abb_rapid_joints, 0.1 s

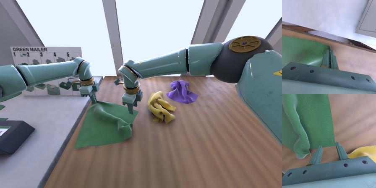R joints 124 -2 -118 75 -86 81 -26, 547 40 46, -1 0 -100, 94 -33 -1, 44. L joints 113 36 -111 69 -105 97 -89, 625 280 19, -11 0 -99, 99 0 -11, 2. Torso joints 176. Base. Head 0 42. Camera 227 0 433, 74 0 -67, 0 -100 0
T_ROB_R: MoveAbsJ [123.7,-2.3,-118.3,75.1,-86.4,80.6,-26.1], vmax, fine, tool0;
T_ROB_R: g_MoveTo 43.7;
T_ROB_L: MoveAbsJ [112.7,35.6,-110.5,69.0,-105.4,97.5,-89.1], vmax, fine, tool0;
T_ROB_L: g_MoveTo 2.1;
Set_torso [175.7];
Set_base [0.0,0.0,0.0];
Set_head [0.0,42.0];

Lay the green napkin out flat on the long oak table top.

T_ROB_R: MoveAbsJ [120.6,-3.4,-119.5,72.9,-87.4,78.7,-24.0], vmax, fine, tool0;
T_ROB_L: g_MoveTo 0.0;
Set_base [0.2,0.0,0.0];
Set_head [0.1,42.0];
